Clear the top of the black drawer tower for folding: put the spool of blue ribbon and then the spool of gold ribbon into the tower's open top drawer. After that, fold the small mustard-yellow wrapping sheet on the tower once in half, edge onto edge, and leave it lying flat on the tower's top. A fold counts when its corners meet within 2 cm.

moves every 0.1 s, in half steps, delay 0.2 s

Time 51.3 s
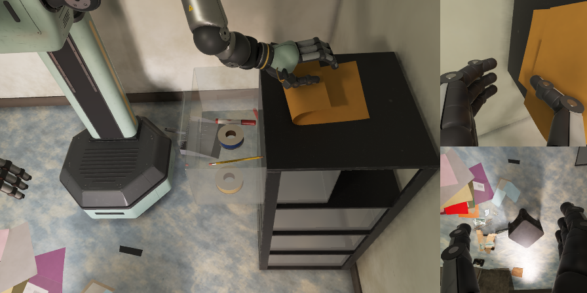C554 R361656338500600500600500498126t500425645i523574647m500574647r477574647e303570385 L553648408591540510460592496049t500534645i523467647m500467647r477468647e469558440

L521498504e501502494
L520498506
L511498506
hold
hold
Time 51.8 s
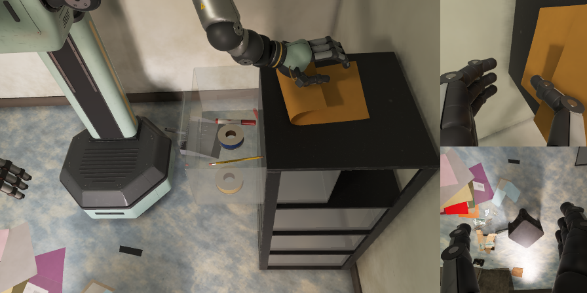C554 R361656338500600500600500498126t500425645i523574647m500574647r477574647e303570385 L560648409591541510459591496050t500534645i523467647m500467647r477467647e469558440

hold
hold
L490498500498500502500
L482498500499500504500
L480498500499500504500
L480500500499500504500
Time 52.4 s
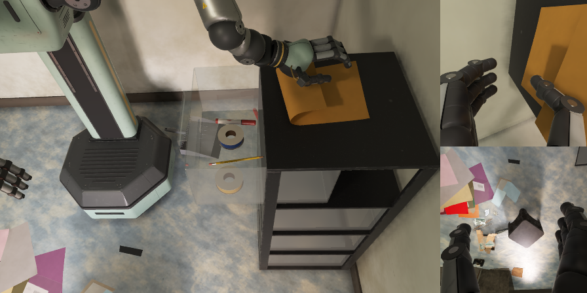C554 R361656338500600500600500498126t500425645i523574647m500574647r477574647e303570385 L560648409590542510458591495050t500534645i523467647m500467647r477467647e469558440

L480502500499500504500
L482500500
L488498501500500502500
hold
hold
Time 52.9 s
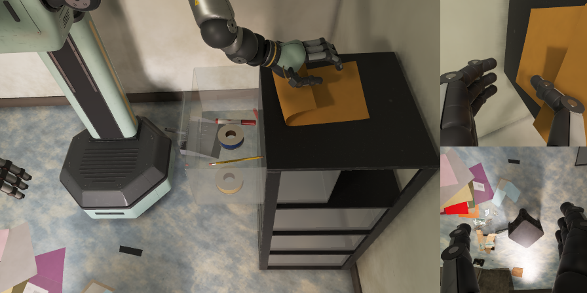C554 R361656338500600500600500498126t500425645i523574647m500574647r477574647e303570385 L555649408589545509455589495050t500534645i523467647m500467647r477467647e468557441

hold
L507500505t500497500i500503500m500503500r500504500
L513504505500500498500t500495500i500505500m500505500r500505500
L513508505r500505500
L511510504t500495500i500505500m500505500r500504500
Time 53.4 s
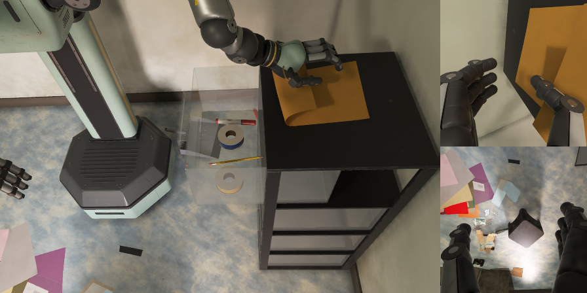C554 R361656338500600500600500498126t500425645i523574647m500574647r477574647e303570385 L555649408588546510454589495048t500534645i523468647m500468647r477469647e468557441

L509512502t500498500i500501500m500501500r500501500
L507512503t500494499i500503500m500503500r500503500
L507514503500500502500t500499500i500501500m500500501r500501500
L505518503499500504500t500497500i500502500m500502500r500502500
L503516503t500500501i500501500m500501500r500501500
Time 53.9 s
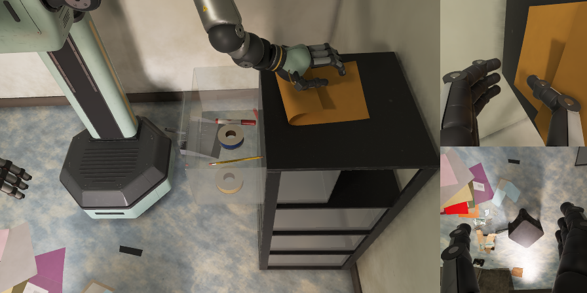C554 R361656338500600500600500498126t500425645i523574647m500574647r477574647e303570385 L559653409589545510455589495037t500528645i523473647m500473647r477474647e470560440

L501514504i500500501r500499500
L498512502t500501500i500499500r500499500
L498510502
L498504502
hold
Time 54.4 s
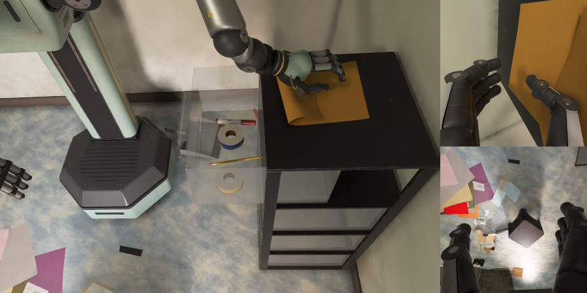C554 R361656338500600500600500498126t500425645i523574647m500574647r477574647e303570385 L559658409588547509453588495036t500527645i523474647m500474647r477474647e472563440

hold
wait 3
L498498502
L498500502
L498504502
L498504500
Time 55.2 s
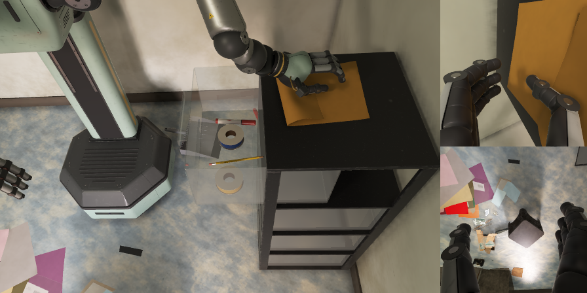C554 R361656338500600500600500498126t500425645i523574647m500574647r477574647e303570385 L560658409588547509453588495036t500528645i523474647m500474647r477474647e473563440

L498504502
L497504503
L497504503
L498506502
L498496502
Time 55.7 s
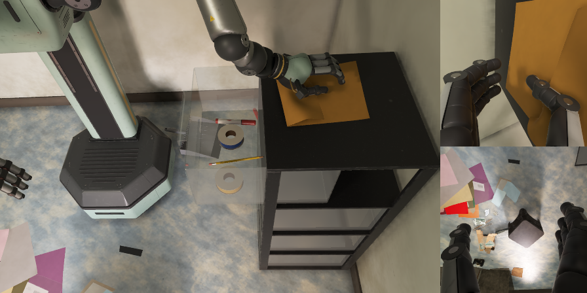C554 R361656338500600500600500498126t500425645i523574647m500574647r477574647e303570385 L560660409588547509453588495036t500528645i523474647m500474647r477474647e473565439

hold
hold
L498498502
hold
hold
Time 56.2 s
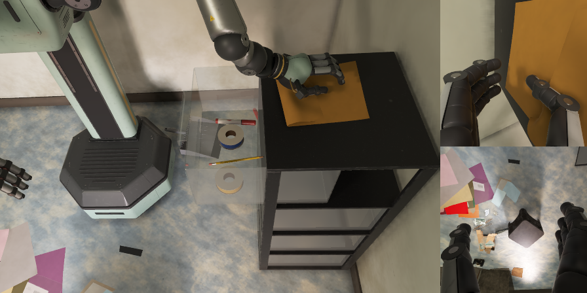C554 R361656338500600500600500498126t500425645i523574647m500574647r477574647e303570385 L560660409588547509453588495036t500528645i523474647m500474647r477474647e473564439

L497482505500500502500t500504500i500497500m500496500r500497500
L497468505501500504500t500507500i500493500m500493500r500493500
L499462504500500508500t500510500i500490500m500490500r500490500
L499466506499500513500t500512500i500489500m500489500r500489500
L501468504499500515500t500513500i500488500m500488500r500488500
L501472504498500517500t500513500i500488500m500488500r500488500
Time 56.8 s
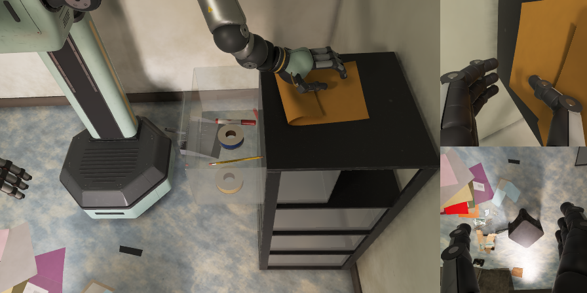C554 R361656338500600500600500498126t500425645i523574647m500574647r477574647e303570385 L559655409586550509450586495047t500533645i523468647m500468647r477468647e471560441

L499476504497498523500t500513500i500488500m500488500r500488500
L495478505498498527500t500513500i500488500m500488500r500488500
L493480504499500531500t500513500i500488500m500488500r500488500
L493484504497500533500t500514500i500488500m500488500r500488500
L497492505495500536500t500512500i500488500m500488500r500488500e497496495
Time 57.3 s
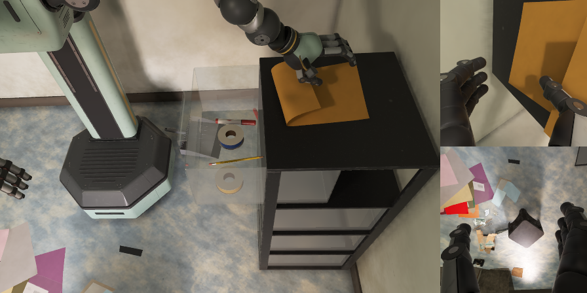C554 R361656338500600500600500498126t500425645i523574647m500574647r477574647e303570385 L559649410575566509435575493081t500550645i523451647m500451647r477451647e467554448

L499498504495500536500t500512500i500488500m500488500r500488500e490494472
L499502504497498533500t500510500i500488499m500488499r500490500e494500462
L497504505497498533500t500508501i500492500r500492500e503510465
L499506504497500533500i500495500m500495500r500494500e510520469
L501508504497500533500t500505500e516528472
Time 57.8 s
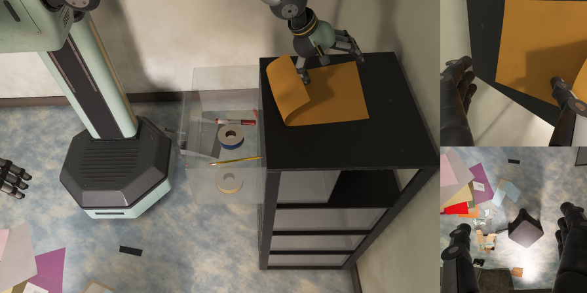C554 R361656338500600500600500498126t500425645i523574647m500574647r477574647e303570385 L558648411550586506414551491117t500567645i523432647m500432647r477433647e465552446

L501510504496500529500t500503499m500499500e521534475
L503508503496500528500e522536479
L501510504497500525500e524540480
L503508503496500521500e522538481
L503512503496498519500e523540483
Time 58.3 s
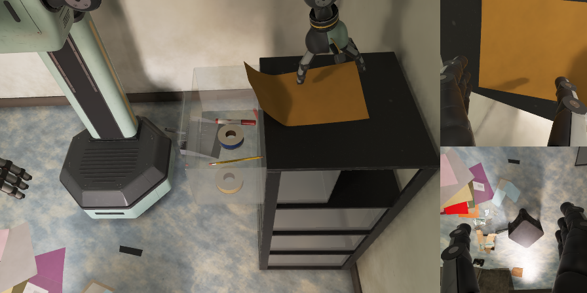C554 R361656338500600500600500498126t500425645i523574647m500574647r477574647e303570385 L558651411523597503403523490126t500574645i523427647m500427647r477426647e469559440

L503512503498498519500
L502512502498500517500
L503512503499500515500
L501506504500500508500
hold
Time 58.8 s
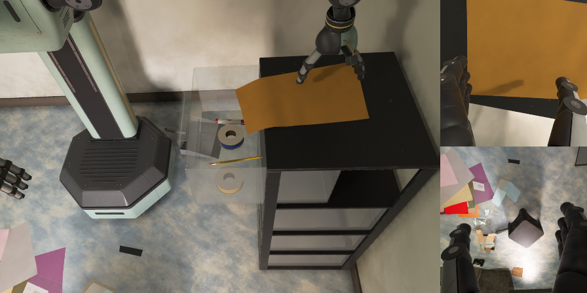C554 R361656338500600500600500498126t500425645i523574647m500574647r477574647e302570385 L559655411504600501401504489126t500574645i523427647m500427647r477426647e475568437

hold
hold
hold
hold
L477490497500500490500t500499500i500501500m500501500r500501500
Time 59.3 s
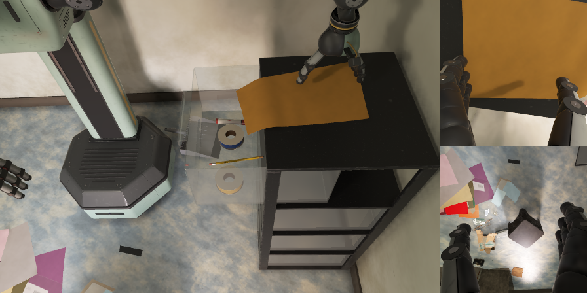C554 R361656338500600500600500498126t500425645i523574647m500574647r477574647e302570385 L559656411500600501401500489126t500574645i523427647m500427647r477426647e477571437

L454482494500502480500t500497501e449420499
L437474493501502475500t500494502i500503501m500503501r500503501
L433478494501500475500t500498500i500502500m500503500r500502500
L433482492502500473500t500498500i500503500m500503500r500504500
L431486492502500473500t500498499i500503499m500504499r500503499e441440509
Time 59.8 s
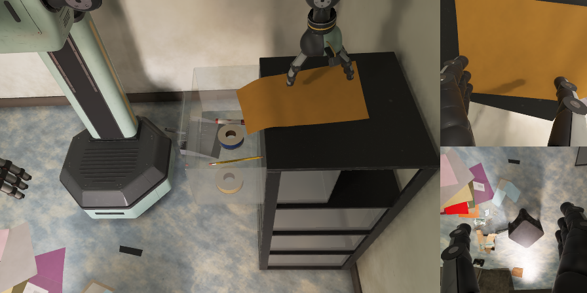C554 R360656338500600500600500498126t500425645i523574647m500574647r477574647e302570385 L550653409515599501402515490125t500571646i523429647m500429647r477428647e467557437

L425488492502500473500t500497499i500503499r500503499e468456550
L418490491504500471500i500504499m500503499r500503499e491472573
L414492492505500468500t500497500i500504500m500503500r500504500e499486562
L412496490505502468500t500501500i500501500r500501500e499494535
L414502490503502469500t500496501i500502501m500504501r500502501e497498507
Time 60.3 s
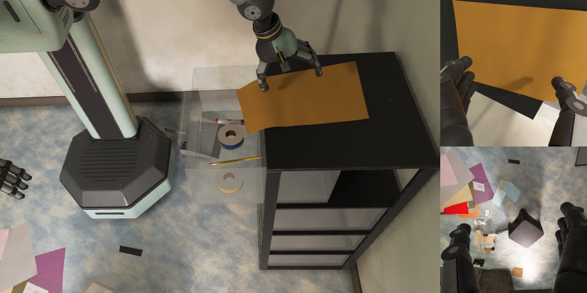C554 R361656338500600500600500498126t500425645i523574647m500574647r477574647e303570385 L531650406541591504409541490115t500567645i523435646m500435646r477434647e455542446

L418508491502500471500t500499500i500503500r500502500e503504485
L421520493502500473500t500496500i500505500m500505500r500504500e515516464
L421530495502500473500t500497500m500504500e526532441
L436538497503500475500t500497500i500504500m500504500r500504500e533546423
L451544498503500475500t500496500i500505500m500504500r500504500e524552403
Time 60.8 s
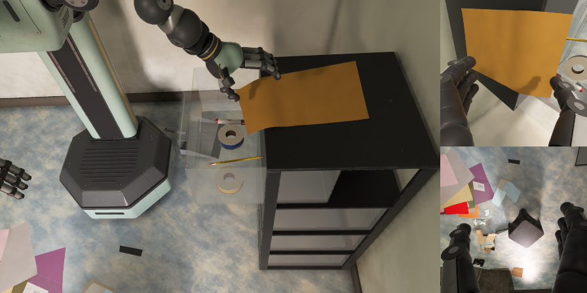C554 R360656338500600500600500498126t500425645i523574647m500574647r477574647e303570385 L509653403565576506425565492107t500565646i523439647m500440647r477438647e455542449

L467550499501500477500t500497499i500505500m500504500r500504500
L476558501502500479500t500496499i500505500m500504500r500504500
L482552502502498481500i500504500m500504500r500504500
L488546503502500481500t500496500i500505500m500505500r500504500
L508538507502500481500t500496500i500505500m500505500r500504500
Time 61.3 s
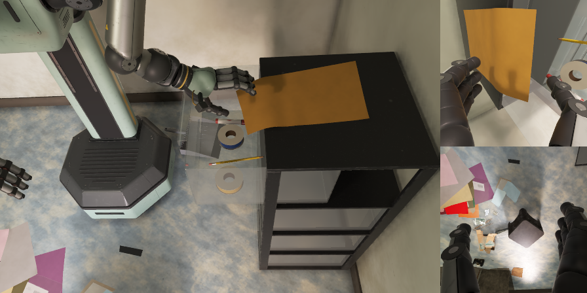C554 R361656338500600500600500498126t500425645i523574647m500574647r477574647e303570385 L499666402580559508441580494097t500560645i523446647m500445647r477443647e458555422

L526532507500500482500t500496500i500505500m500505500r500504500
L536520507501500484500t500496500r500504500
L539510508502500483500t500496500r500504500
L538498506502500483500t500496500r500504500
L536488505500500482500t500495500m500501500
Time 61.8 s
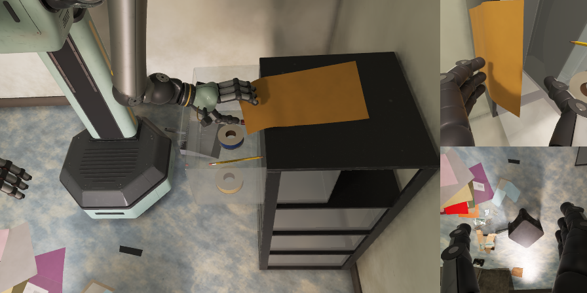C554 R361656338500600500600500498126t500425645i523574647m500574647r477574647e303570385 L504675403589545509455589495086t500555645i523452647m500452647r477449647e454571401

L530480506501502484500t500499500r500500499
L524476505501500487500t500496500i500503500m500503500r500502500
L517472504500500492500t500499500i500501500m500501500r500501500
L509470504
L505462503t500498500i500499500m500499500
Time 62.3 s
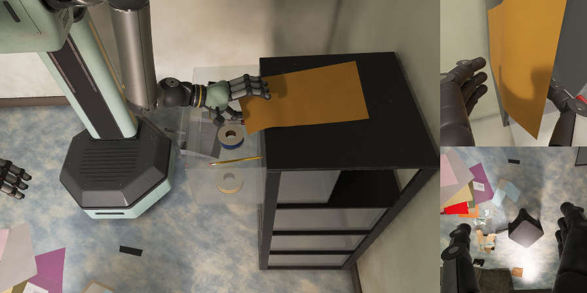C554 R361656338500600500600500498126t500425645i523574647m500574647r477574647e303570385 L513671404594532510468595497080t500551645i523453647m500453647r477452646e453577396

L500456502
L500452502
L500448502t500499500
L502448502
L504448501
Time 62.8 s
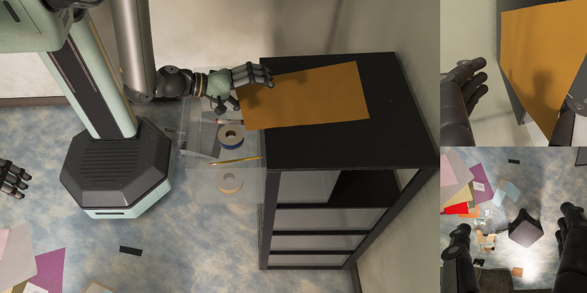C554 R361656338500600500600500498126t500425645i523574647m500574647r477574647e303570385 L515660404594531510469595497079t500549645i523453647m500453647r477453647e453568402

L507450503
L513452503502500498500
L517456502
L519464502
L519472504
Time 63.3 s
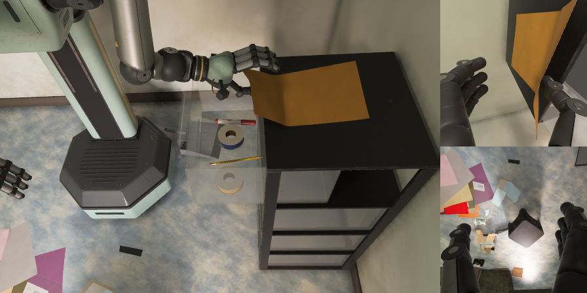C554 R361656338500600500600500498126t500425645i523574647m500574647r477574647e303570385 L517647404595531510469595497079t500549645i523453647m500453647r477453647e452556413

L521476504
L521480504
L521486504
L524490505
L524492505
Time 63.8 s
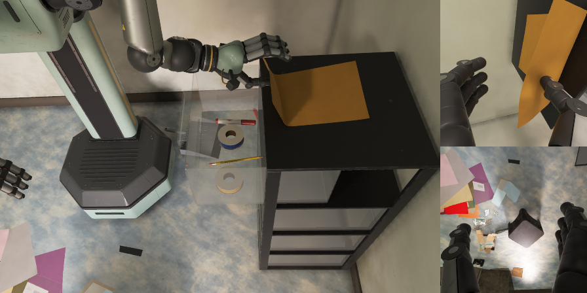C554 R361656338500600500600500498126t500425645i523574647m500574647r477574647e303570385 L523641405595531510469595497079t500549645i523453647m500453647r477453647e453551422

L524496505
L526500505
L526502505
L523504503e508506500
L515502505
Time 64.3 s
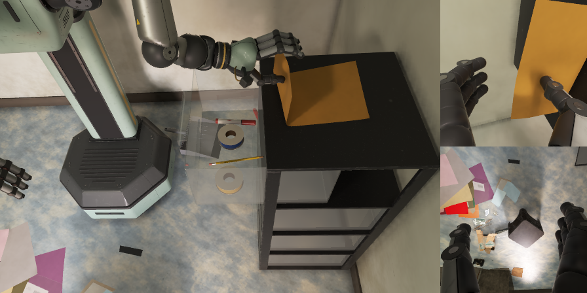C554 R361656338500600500600500498126t500425645i523574647m500574647r477574647e303570385 L531640406595531510470595497079t500549645i523453647m500453647r477453647e456551426

hold
hold
hold
hold
hold
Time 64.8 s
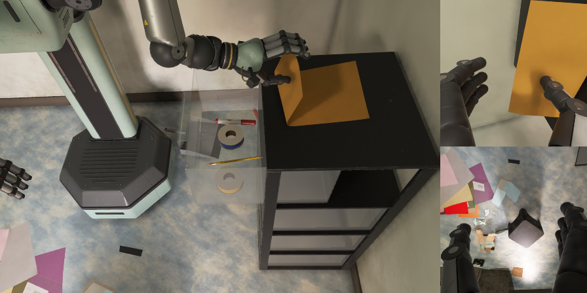C554 R361656338500600500600500498126t500425645i523574647m500574647r477574647e303570385 L534641406595531510470595497079t500549645i523453647m500453647r477453647e457552426

hold
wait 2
L511494504497498513500t500503500i500497500m500497500r500497500e521494551
L524492505495498526500t500502500i500498500m500498500r500498500e538492600
L530494508497500531500t500505500i500495500m500495500r500495500e541500612
L530498508497500531500t500501500i500499500m500499500r500499500e537512596
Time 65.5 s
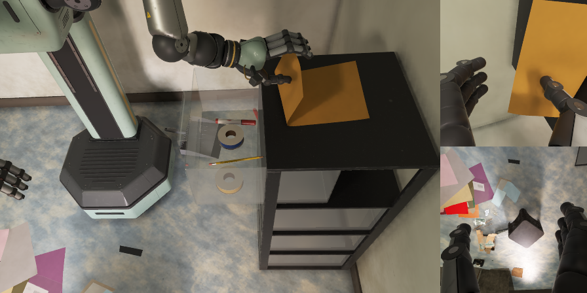C554 R361657337500600500600500498126t500425645i523574647m500574647r477574647e303570385 L536641406592537510464593496081t500550645i523452647m500452647r477452647e459551431

L529500504497500531500t500504500i500496500m500496500r500496500e527514578
L529504504497500533500t500501500i500499500m500499500r500499500
L532504505497500535500t500504500i500496500m500496500r500496500
L532508507497500535500t500501500i500499500m500499500r500499500
L535512509495500536500t500504500i500496500m500496500r500496500e506506501
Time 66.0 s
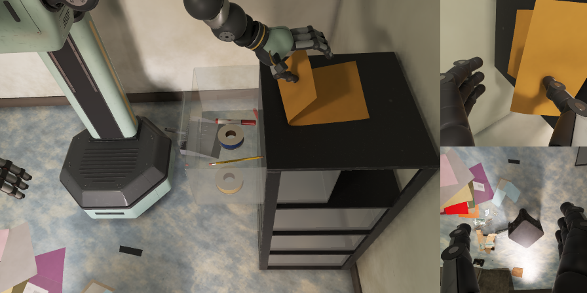C554 R361656338500600500600500498126t500425645i523574647m500574647r477574647e303570385 L544642408577563509437578493087t500553645i523448647m500448647r477448647e466552455

L535516509495498536500t500501500i500499500m500499500r500499500e486486462
L532516507495498536500t500505500i500496500m500496500r500496500e478482437
L530518508495500536500t500501500i500499500m500499500r500499500e490498435
L530520508495500534500t500505500i500496500m500496500r500496500e507518445
L529524510495500536500t500501500i500499500m500499500r500499500e520534453
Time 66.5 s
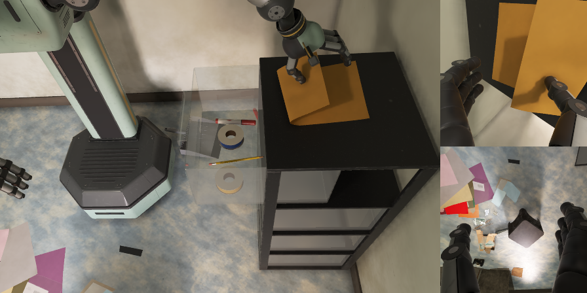C554 R361656338500600500600500498126t500425645i523574647m500574647r477574647e303570385 L553647409552585506415552490094t500557645i523445647m500445647r477444647e465551452

L524528509495500534500t500505500i500496500m500496500r500496500e530546461
L520528506497500531500t500501500i500499500m500499500r500499500e534556468
L515528505497500531500t500505500i500496500m500496500r500496500e539566473
L513528505497500531500t500501500i500499500m500499500r500499500e540572477
L511528506496500528500t500505500i500496500m500496500r500496500e537570480
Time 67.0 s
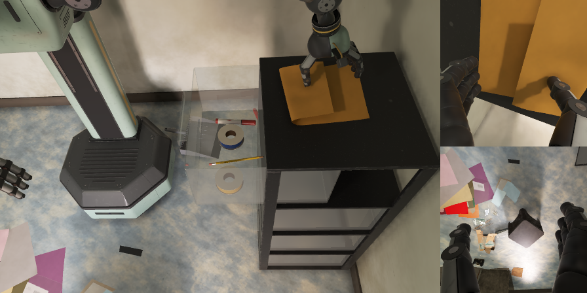C554 R361656338500600500600500498126t500425645i523574647m500574647r477574647e303570385 L560655410522597503403522489101t500560645i523441647m500442647r477441647e470560440

L508526507496500521500t500507500i500493500m500493500r500493500
L503520505499500513500i500490500m500490500r500490500
L501516504498498509500t500509500i500490500r500490500
L500512502i500493500m500493500r500493500
L501510504498500502500
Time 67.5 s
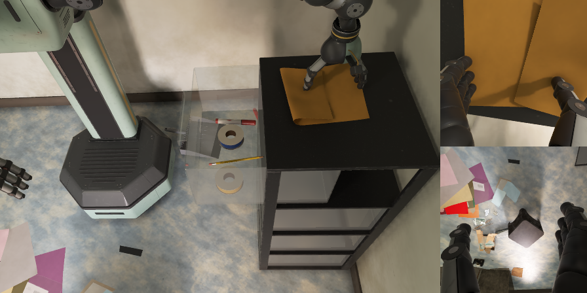C554 R361656338500600500600500498126t500425645i523574647m500574647r477574647e302570385 L562662411502600500401502489118t500568645i523432647m500432647r477432647e479576436

Lt500504500i500499500r500499500
L497500503
hold
hold
hold
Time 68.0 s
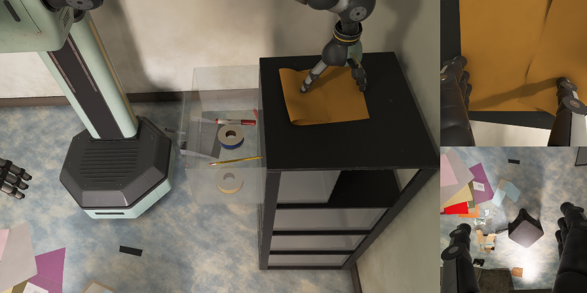C554 R361656338500600500600500498126t500425645i523574647m500574647r477574647e302570385 L563664411500600500401500489126t500575645i523427647m500427647r477427647e480579436

hold
L497498503
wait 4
L496498501
L496500501
L497502503
hold
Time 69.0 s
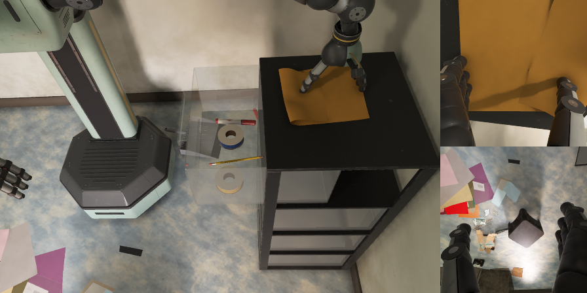C554 R361656338500600500600500498126t500425645i523574647m500574647r477574647e302570385 L563664411500600500401500489126t500576645i523427647m500427647r477427647e480579436

L497502503
L497502503
L497502503
L497502503
L497504503
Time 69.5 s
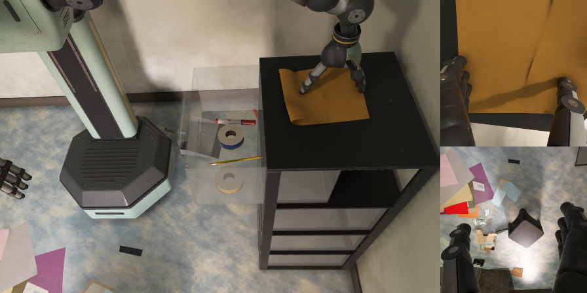C554 R361656338500600500600500498126t500425645i523574647m500574647r477574647e302570385 L562666411500600500401500489126t500576645i523427647m500427647r477427647e480580436

L498498502
Lt500499500
L497498503m500500499
hold
hold
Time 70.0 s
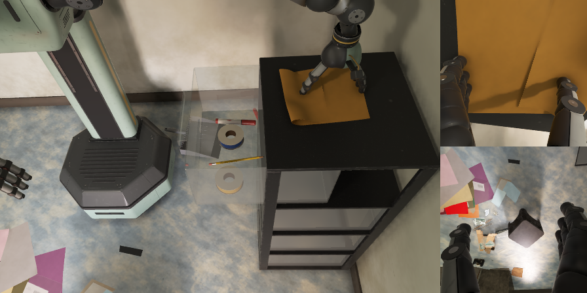C554 R361656338500600500600500498126t500425645i523574647m500574647r477574647e303570385 L563666411500600500401500489126t500575645i523426647m500426647r477426647e480580436

hold
L492498502
L486498501m500500501
L482498502i500501500
L480498500
L480498500
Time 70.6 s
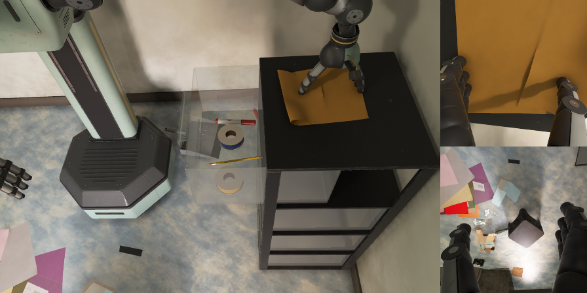C554 R361656338500600500600500498126t500425645i523574647m500574647r477574647e302570385 L561666411500600500401500489126t500575645i523426647m500426646r477426647e480578437

L480498500m500501500
L484498501e492488491
L488498501
L490498502
hold
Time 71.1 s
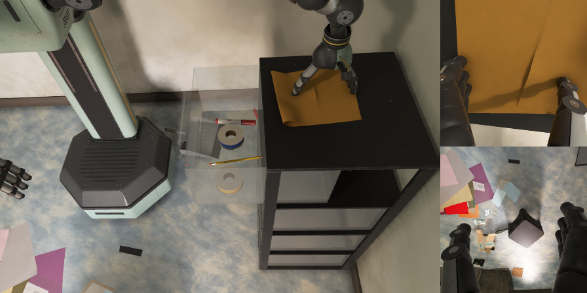C554 R361656338500600500600500498126t500425645i523574647m500574647r477574647e303570385 L557666410500600500401500488126t500575645i523427647m500426647r477426647e477573437

Lt500501500
hold
L498498502t500499500i500502500m500502500r500502500
L500498502t500496502i500502501m500502501r500502501
L502498502t500489504i500506502m500505502r500505502
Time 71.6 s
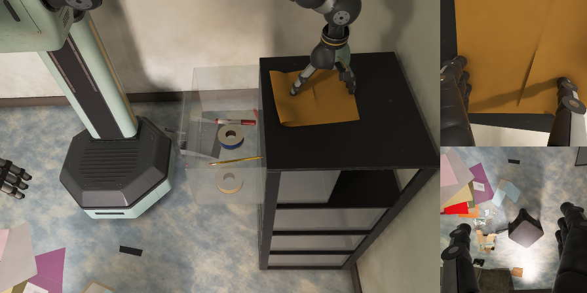C554 R361656338500600500600500498126t500425645i523574647m500574647r477574647e303570385 L556666410500600500401500488126t500576645i523427647m500427647r477426647e477572437

L505498503t500479505i500510503m500510503r500510503
L505500503t500473506i500514504m500514504r500513504
L505502503r500511503
L507504505t500480502i500508501m500508501r500508501
L509508504t500484501
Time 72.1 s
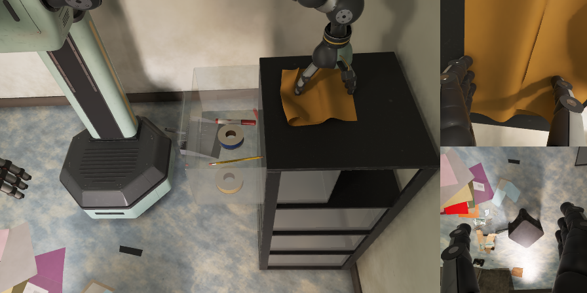C554 R360656338500600500600500498126t500425645i523574647m500574647r477574647e302570385 L557665410499600499401499489111t500564649i523436649m500436649r477435649e478573437

L507508505t500486500i500503500m500503500r500504500
L507508505t500486499i500504499m500504499r500504499
L507508505t500486498i500506499m500505499r500506499
L507508505t500487497i500506498m500506498r500506498
L507508505t500487496i500507498m500507498r500507498
